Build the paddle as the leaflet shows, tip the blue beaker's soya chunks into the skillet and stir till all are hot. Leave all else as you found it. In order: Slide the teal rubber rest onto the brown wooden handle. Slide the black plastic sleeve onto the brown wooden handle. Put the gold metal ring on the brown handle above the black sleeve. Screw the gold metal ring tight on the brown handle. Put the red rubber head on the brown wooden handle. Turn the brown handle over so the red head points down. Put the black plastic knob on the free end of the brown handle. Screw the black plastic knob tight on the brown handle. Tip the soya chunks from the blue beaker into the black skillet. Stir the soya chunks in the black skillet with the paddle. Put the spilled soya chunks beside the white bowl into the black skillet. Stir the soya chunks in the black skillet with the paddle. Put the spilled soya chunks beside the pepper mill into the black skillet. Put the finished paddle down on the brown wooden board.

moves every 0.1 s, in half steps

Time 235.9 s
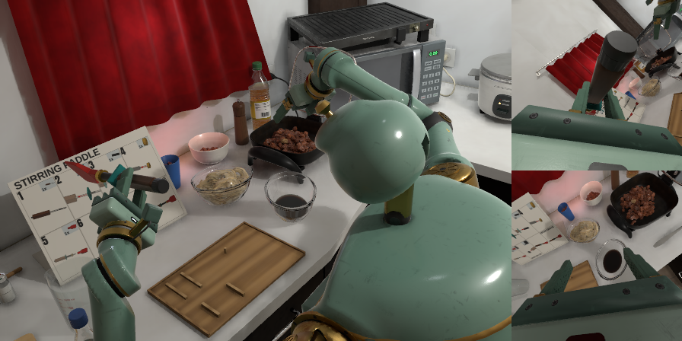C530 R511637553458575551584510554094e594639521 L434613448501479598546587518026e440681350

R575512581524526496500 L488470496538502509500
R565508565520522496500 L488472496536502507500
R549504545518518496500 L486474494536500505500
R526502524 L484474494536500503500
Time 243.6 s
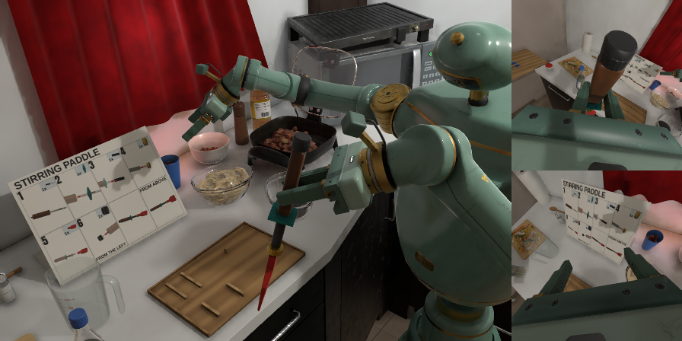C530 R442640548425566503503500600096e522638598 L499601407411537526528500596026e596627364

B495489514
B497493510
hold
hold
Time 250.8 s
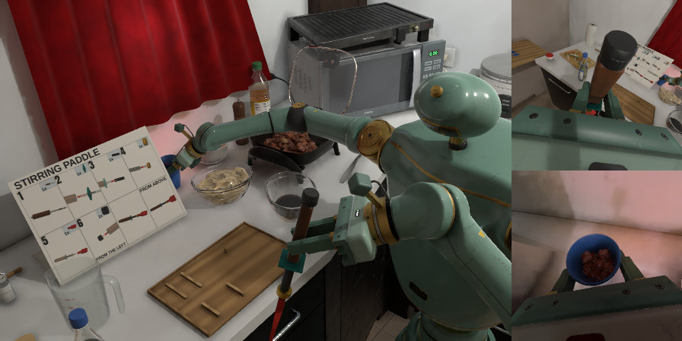C530 R408709614424562519525500597067e522662603 L501624407410537524526500597026e597649362

R508450506500506500500
R520440512500518498500
R530448515498528496500
R536458521500534496500
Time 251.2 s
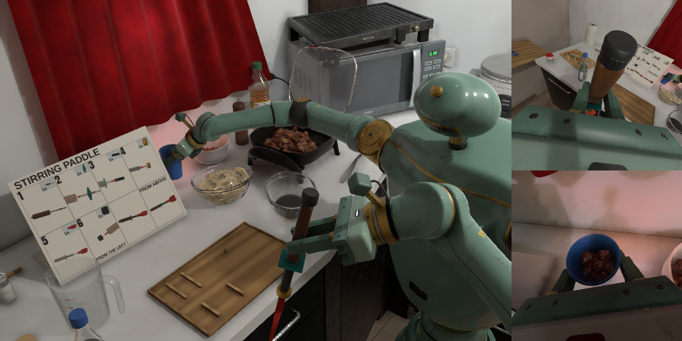C530 R411698616428564528536500593067e524658605 L501624407410537524526500597026e597649362

R540466523500536496500
R544470525500538496500
R546470525498540496500
R548472525498540498500
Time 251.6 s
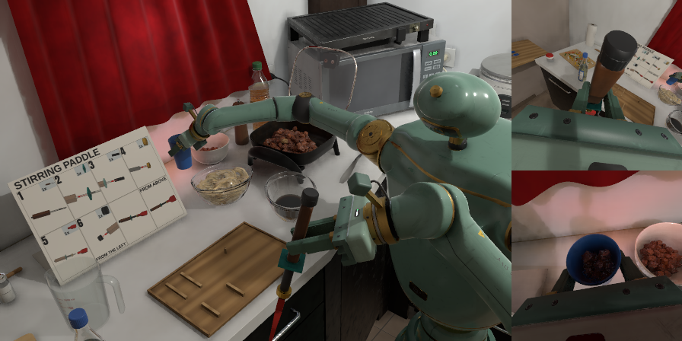C530 R419692620439565544557499582067e526656607 L501624407410537524526500597026e597649362

R552474527500540500500
R552476527500538502500
R550476525500536502500
R554478525500536504500
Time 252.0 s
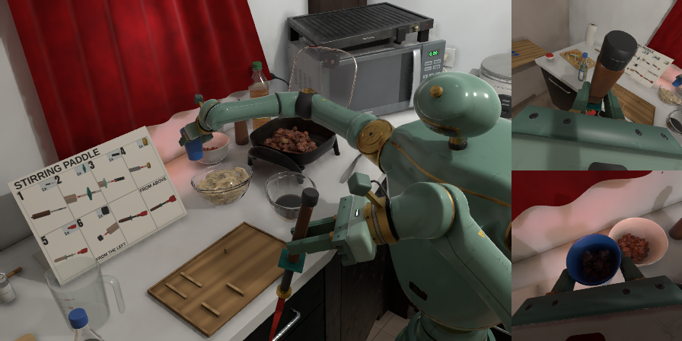C530 R430687626453565559578500563067e528653608 L501624407410537524526500597026e597649362

R559476529500538506500
R561478529498538506500
R563480529498536508500
R560482527500534508500
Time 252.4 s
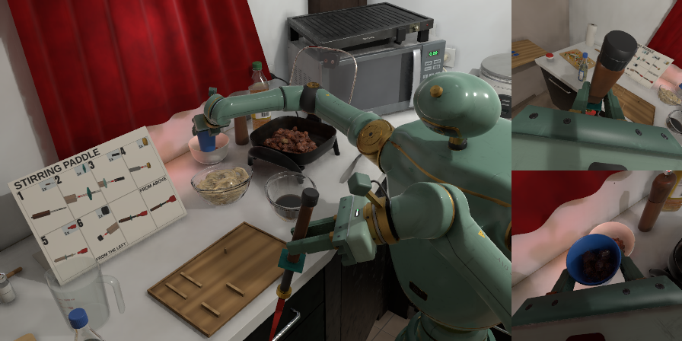C530 R444682632469563571593505536067e532648610 L501625407410537524526500597026e597649362

R558482527500534508500e520490510
R560484527500534510500e520490510
R565484529500536512500e526478510
R569486529500536512500
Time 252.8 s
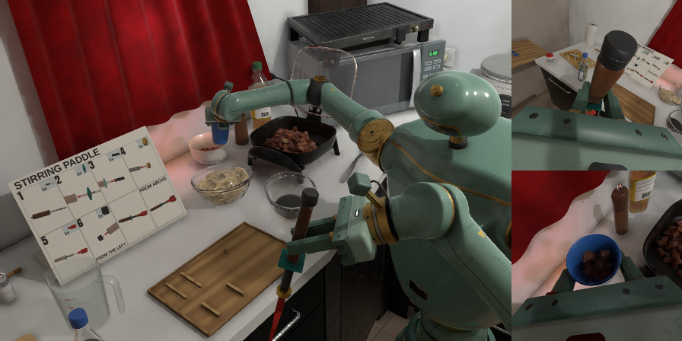C530 R455679637481561577598511516067e538645612 L501624407410537524526500597026e598649362

R568486527498536512500
R566490527498534512500
R562492525498532514500
R562494525498532514500
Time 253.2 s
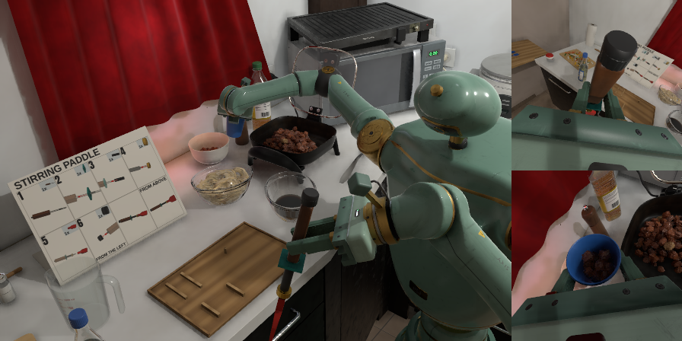C530 R470676643496561579597522488067e545638614 L501625407410537524526500597026e598649362

R566496525498532514500
R566496525496532516500
R564500523496532516500e538478503
R560504519494530516500e534486503
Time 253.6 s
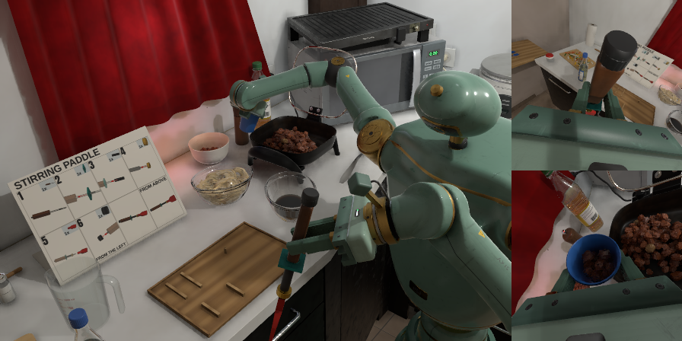C530 R482676648506562578589532468067e553632614 L501624407410537524526500597026e598649362

R556508517492528516500
R554514513490528518500
R550518511490528518500
R540516509490526518500
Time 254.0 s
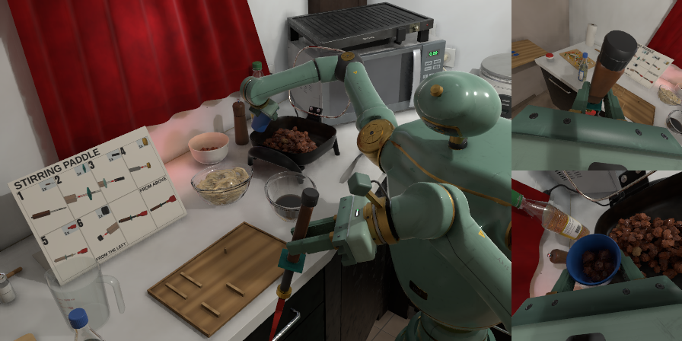C530 R496679651514568572574541447067e560629614 L501624407410537524526500597026e598649362

R530514507492524520500
R522510508496522522500
R518506510500520526500
R510500512504520528500
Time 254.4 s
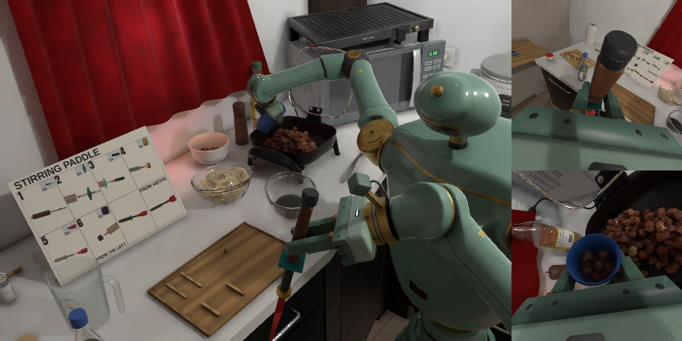C530 R501682653514572568556551434067e565627614 L501625407410537524526500597026e598649362

R506496514509520530500
R504496512511520530500
R506498512511520530500e520506502
R506500512513518532500
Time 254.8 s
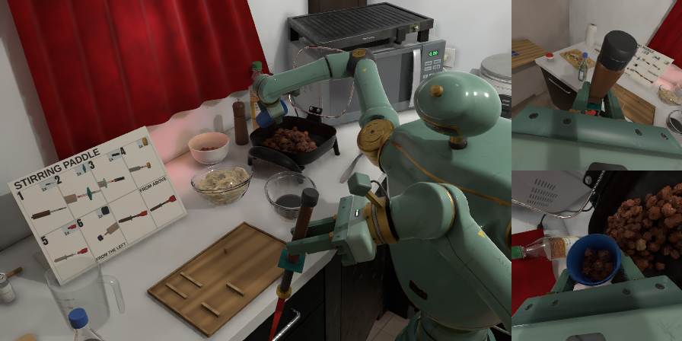C530 R502681656509570571532566432067e569628614 L501625407410537524526500597026e597649362

R508502510515518532500
R510502510515516530500
R510506508515516530500
R510510506517516530500
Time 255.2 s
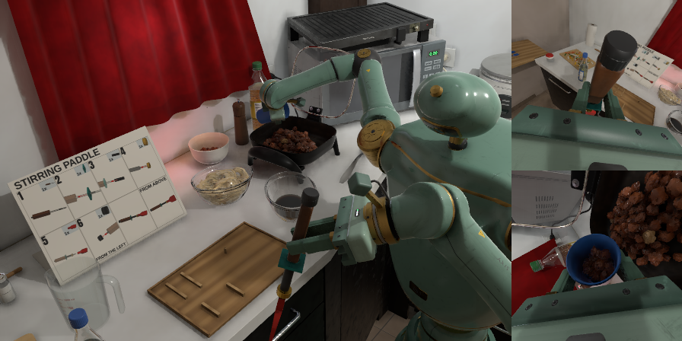C530 R503682658503562578507578438067e573628614 L501624407410537524526500597026e597649362

R510512506519514530500
R510510504518512528500e508508504
R510510502516510526500
R510510500516508524500
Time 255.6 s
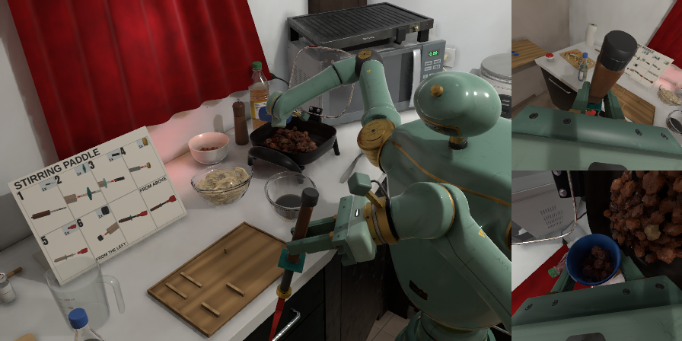C530 R505685659498551586484585450067e574629615 L501624407410537524526500597026e598649362

R508508500516508522500
R508504500516506522500
R510500498518506522500
R512494498518506522500
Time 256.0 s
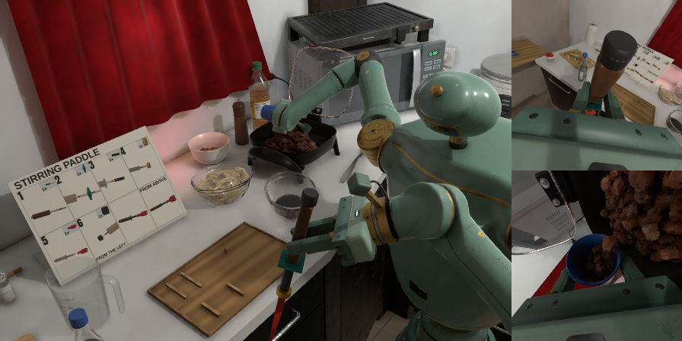C530 R507686659495538592467587462067e574629615 L501625407410537524526500597026e598649362

R510488498518506522500
R510482496518504524500
R510480496518504524500e502510502
R510478496518504522500e504512504
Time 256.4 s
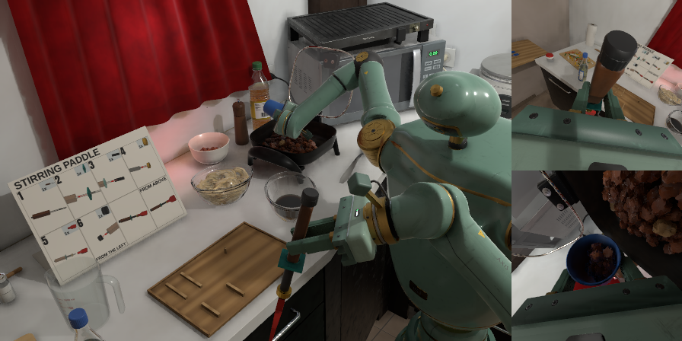C530 R509683658493524597451584476067e574630615 L501625407410537524526500597026e597649362

R510474494518504522500
R510472494520502522500
R512470494520502522500
R510472494520502522500
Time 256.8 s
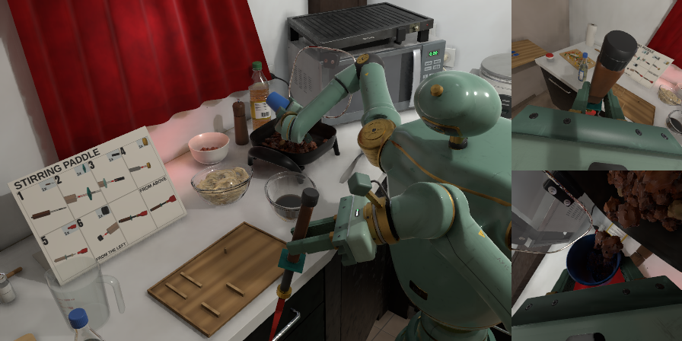C530 R511677656492508599438577488067e575632616 L501624407410537524526500597026e598649362

R510472494520502522500
R510472494520500522500
R512472492518500522500
R510476494516500520500
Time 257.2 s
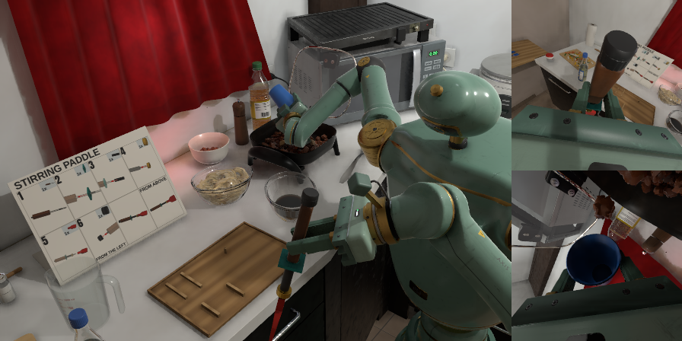C530 R513671655492492599426567499067e577635616 L501625407410537524526500597026e598649362

R508480496514500516500
R506488498510500510500
hold
hold
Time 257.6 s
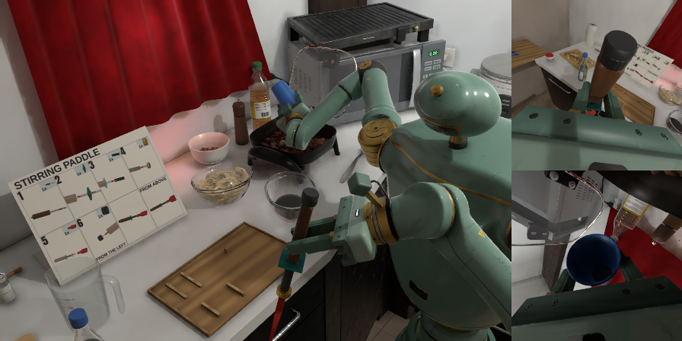C530 R514668654493484599421561504067e578638617 L501624407410537524526500597026e598649362

R500498500
hold
hold
R498506504494500492500
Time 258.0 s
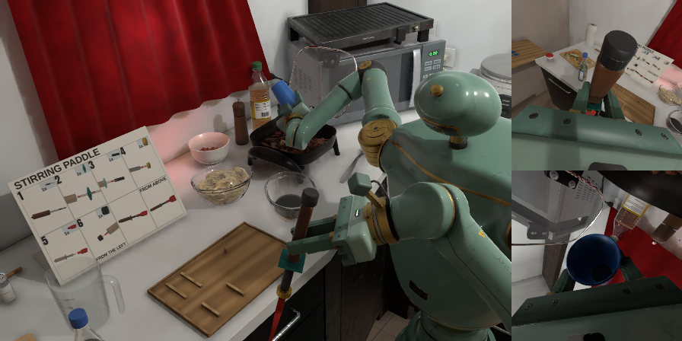C530 R514668654493485599421561504067e578638617 L501624407410537524526500597026e598649362

R494512506486500482500
R490516508478500476500
R488518508476500472500
R488522510476500472500
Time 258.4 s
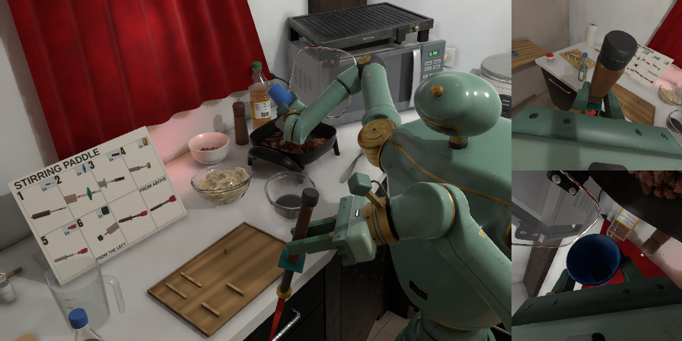C530 R512672656492500600432573494067e576632616 L501624407410537524526500597026e598649362

R488524510474498472500
R488522508474498472500
R490518506476496472500
R490516506476496472500e504494496
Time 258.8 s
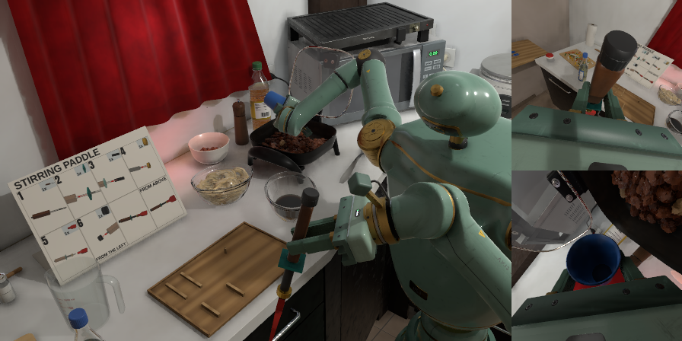C530 R509677658493521598449583479067e576628614 L501624407410537524526500597026e598649362

R488512504477494470500e502496498
R478506498483492468500
R466500493491490468500
R454498485501488468500
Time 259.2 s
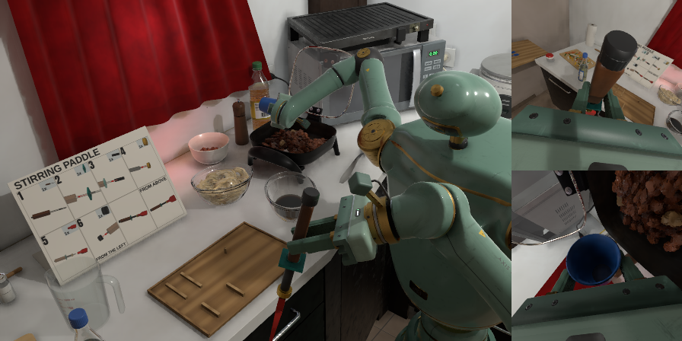C530 R504679658495535594471589465067e573627614 L501624407410537524526500597026e598649362

R444494479511484468500
R440492477515484470500
R440492477518482472500e448522503
R440494477518480472500
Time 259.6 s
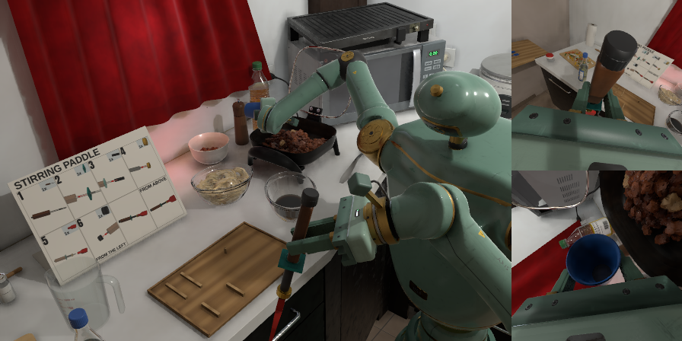C530 R492678653491527596497596472067e561629615 L501625407410537524526500597026e597649362

R440494475516480472500
R442496475514480472500
R442498475514478472500
R442500477514478472500
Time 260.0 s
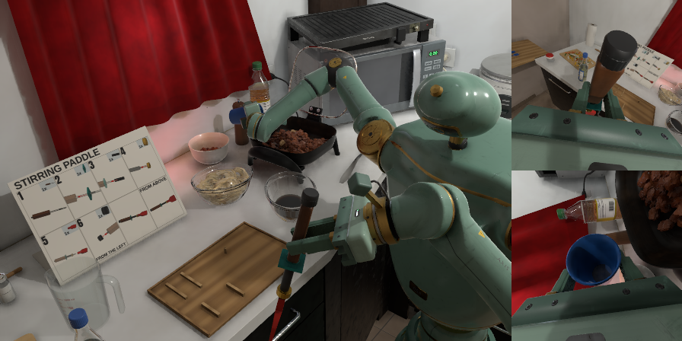C530 R478677648481520596521596484067e552633614 L501624407410537524526500597026e597649362

R444500475512478472500
R444502475512476472500
R446502475512476472500
R446502477512476474500
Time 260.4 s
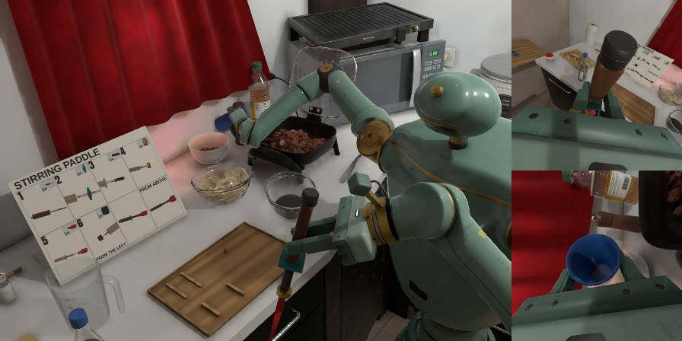C530 R466678642470518594544590497067e545636613 L501624407410537524526500597026e597649362

R446504477510474474500
R448508477510474474500
R450506477510474474500
R450508477508472474500
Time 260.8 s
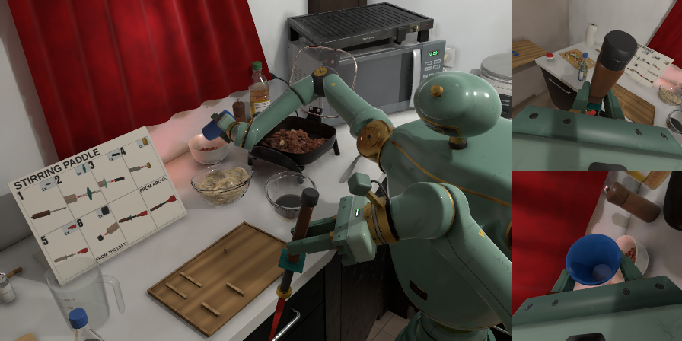C530 R454680638457519588560579513067e541638612 L501624407410537524526500597026e597649362

R450508477508472474500e490512498
R452508477510472476500
R454510477510472476500
R456510477508472476500
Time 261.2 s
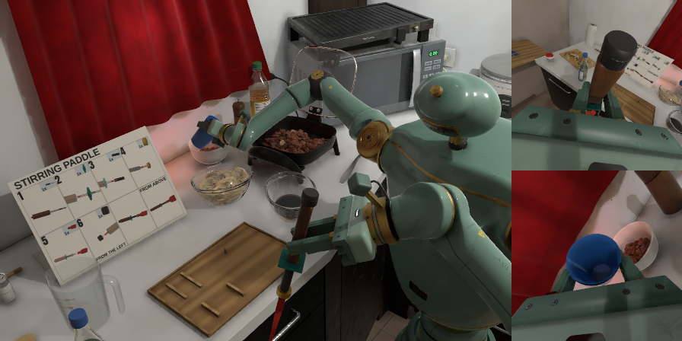C530 R443682633444523579570565531067e538641612 L501625407410537524526500597026e597649362

R456512477508472476500
R456512479508470476500
R458512479508470476500
R460512479510470478500
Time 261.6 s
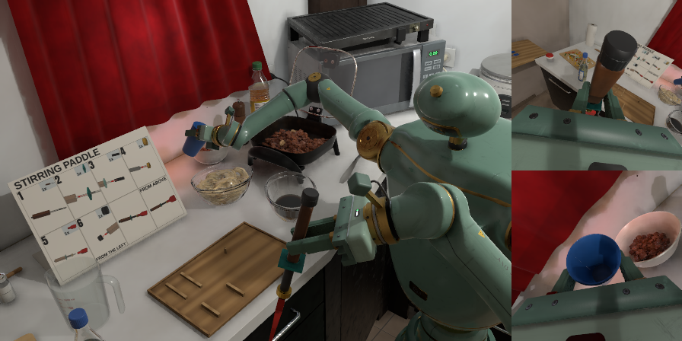C530 R433685628433531568572549549067e536642611 L501624407410537524526500597026e597649362

R462514479510470478500
R462514479508470478500
R462514479508470478500
R464514479508470480500
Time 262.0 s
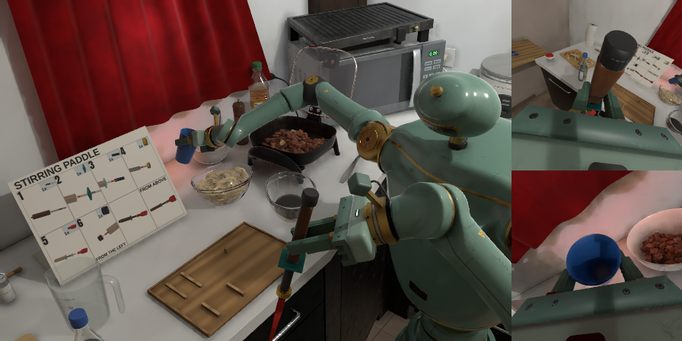C530 R426688624426538556568535565067e533644610 L501624407410537524526500597026e597649362

R466514481510470480500
R468514481510468480500
R468516481510468480500
R470514483510470480500
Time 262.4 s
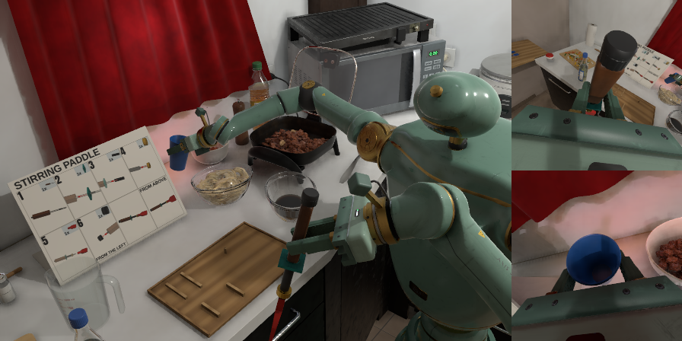C530 R417693620422548540553517583067e530648609 L501624407410537524526500597026e597649362

R470516483510470480500
R470516483510468482500
R472520484510470482500
R476526486508474484500
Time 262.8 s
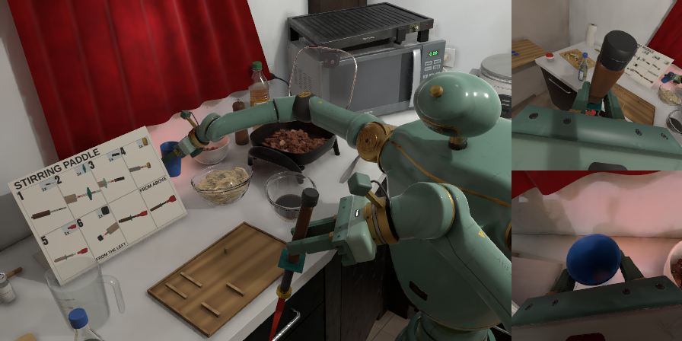C530 R411697616422558525534505594067e526657607 L501624407410537524526500597026e597649362

R482534488508480488500
R490538494506488494500
R498538500e494512494
R502532500e498504498
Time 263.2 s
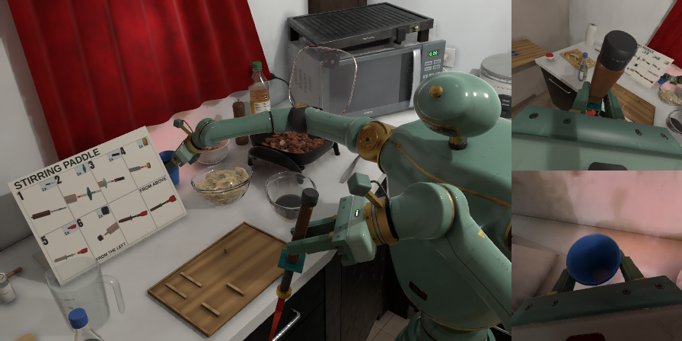C530 R408706614424562520525500597067e522663604 L501624407410537524526500597026e597649362

R502522500e498504498
R502512500
hold
hold
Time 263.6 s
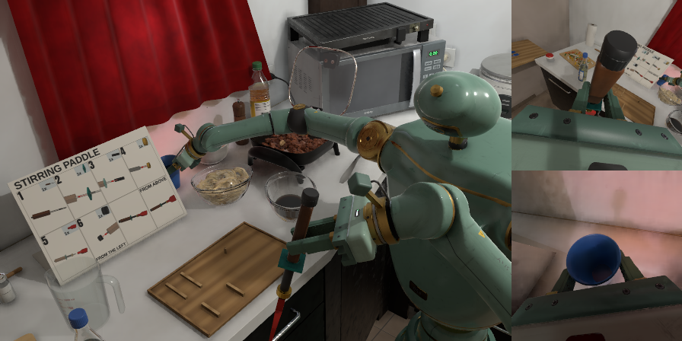C530 R408709614423561520525500597067e522664604 L501624407410537524526500597026e597649362

hold
R500502500
R500504500
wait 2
R500502500500500500532
R504498500
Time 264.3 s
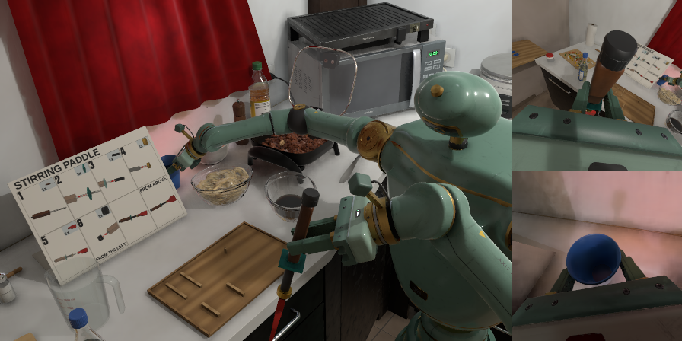C530 R408709614424561520525500597085e522664604 L501625407410537524526500597026e597649362

R522478494
R546458487
R562448481
R564444475500498498500
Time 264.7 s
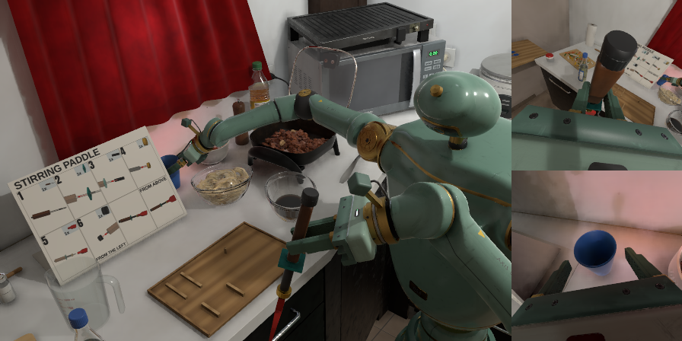C530 R416702612423561520525500597099e529651608 L501624407410537524526500597026e597649362

R553436461
R539430445498498498500
R525436426498490496500
R512450406496480496500e504492500
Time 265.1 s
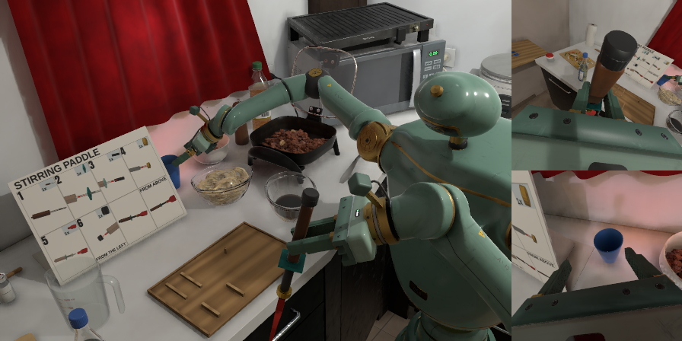C530 R424688601423562518522500598099e535637610 L501624407410537524526500597026e597649362

R504470394496472494500e494512500
R502486392496466494500e486524498
R504494390496462492500
R508494384496462492500
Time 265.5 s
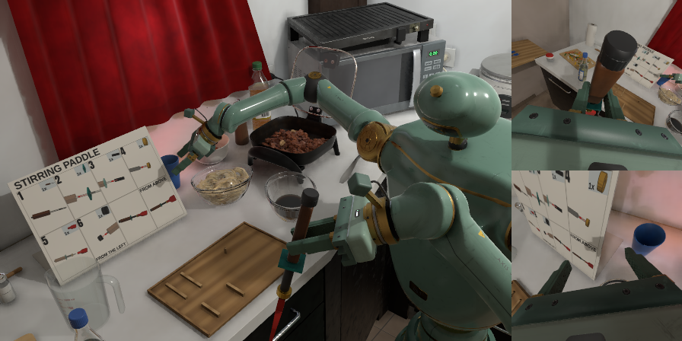C530 R425684577424565498499502600099e533642609 L501625407410537524526500597026e597649362

R514492386496466492500
R520488388498468492500
R526484392500472492500e454590473
R534482397500478490500e451584463
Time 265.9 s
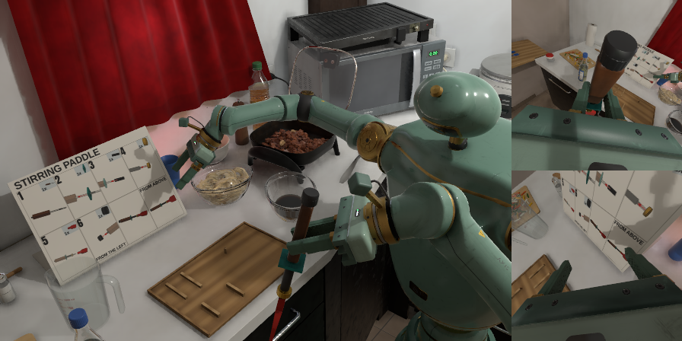C530 R428682556430569481478504597099e524657606 L501624407410537524526500597026e597649362

R544476401502482490500
R552476405504486490500
R558474413504492492500
R565472419504496492500
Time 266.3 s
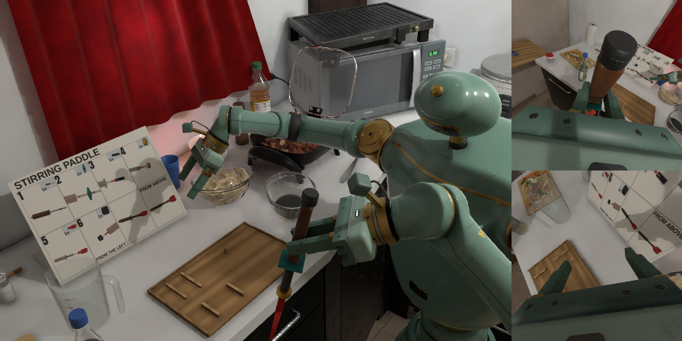C530 R439675532439575474465504594099e514667596 L501625407410537524526500597026e598649362

R571470425504498490500
R575468427504500490500
R577468431504504490500
R579468435504506490500
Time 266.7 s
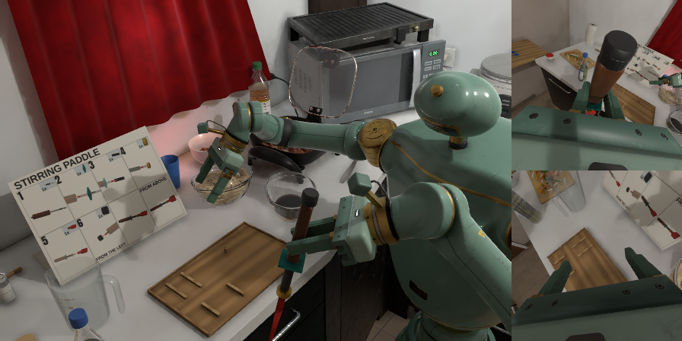C530 R454668515443579476465503594099e505665586 L501625407410537524526500597026e598649362

R581466439504506490500
R583466441504508490500
R587466440504508490500
R587466442504508490500
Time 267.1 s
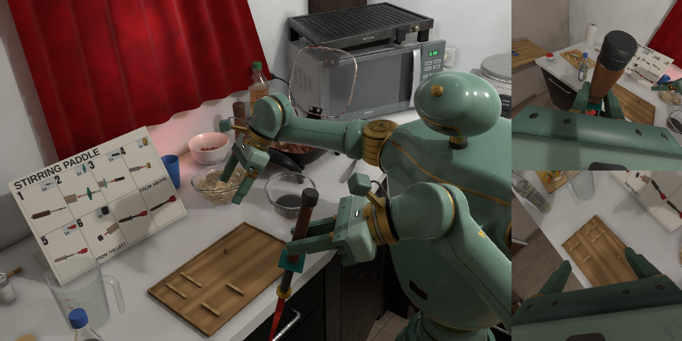C530 R472660502446582482469501595099e498652575 L501625407410537524526500597026e598649362

R585466444502510488500e491398450
R583468449502510490500e505394454
R571472457502508492500e511408460
R553478469502506492500
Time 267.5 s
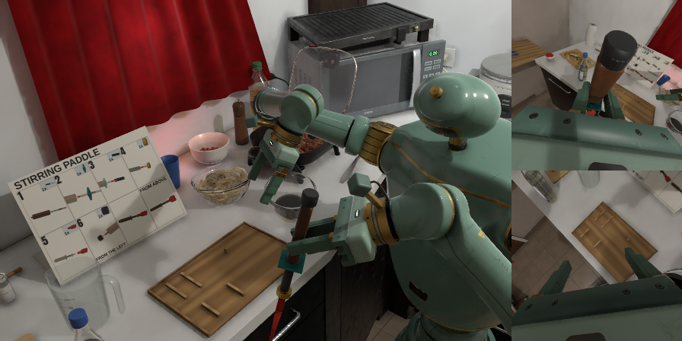C530 R489653490449585487475500597099e498631564 L501625407410537524526500597026e597649362

R530488483
R510498496500502496500
hold
hold
